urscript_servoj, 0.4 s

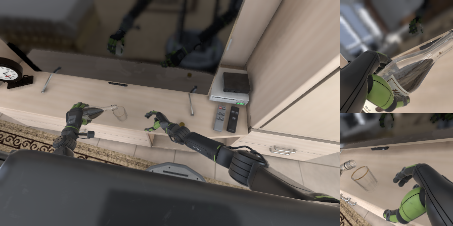R joints 29 0 -81 47 -138 -7 -118, 399 187 74, -15 83 -55, 98 17 0, 61, tips 15 9 125, 24 85 126, 6 85 125, -10 40 66, -21 39 60. L joints -13 15 30 71 120 -20 -100, 391 506 88, 57 9 -82, -77 -30 -57, 56, tips 17 -11 124, 20 -83 125, 3 -82 126, -13 -83 122, -28 -89 109. Torso joints 207. Camera 84 14 810, 47 8 -88, 17 -98 0
servoj([0.4984, -0.0022, -1.4065, 0.8180, -2.4136, -0.1243, -2.0649]) # right
rq_move(94) # right
set_thumb([0.015, 0.009, 0.125]) # right
set_index([0.024, 0.085, 0.126]) # right
set_middle([0.006, 0.085, 0.125]) # right
set_ring([-0.010, 0.040, 0.066]) # right
set_little([-0.021, 0.039, 0.060]) # right
servoj([-0.2306, 0.2559, 0.5285, 1.2319, 2.0859, -0.3456, -1.7466]) # left
rq_move(106) # left
set_thumb([0.017, -0.011, 0.124]) # left
set_index([0.020, -0.083, 0.125]) # left
set_middle([0.003, -0.082, 0.126]) # left
set_ring([-0.013, -0.083, 0.122]) # left
set_little([-0.028, -0.089, 0.109]) # left
set_torso([0.207])

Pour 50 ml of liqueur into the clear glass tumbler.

rq_move(92) # right
set_thumb([0.015, 0.008, 0.125]) # right
set_little([-0.021, 0.039, 0.059]) # right
servoj([-0.2378, 0.2561, 0.5267, 1.2443, 2.0815, -0.3383, -1.7438]) # left
rq_move(144) # left
set_thumb([0.021, -0.068, 0.101]) # left
set_index([0.020, -0.049, 0.117]) # left
set_middle([0.004, -0.063, 0.121]) # left
set_ring([-0.012, -0.076, 0.120]) # left
set_little([-0.028, -0.088, 0.110]) # left
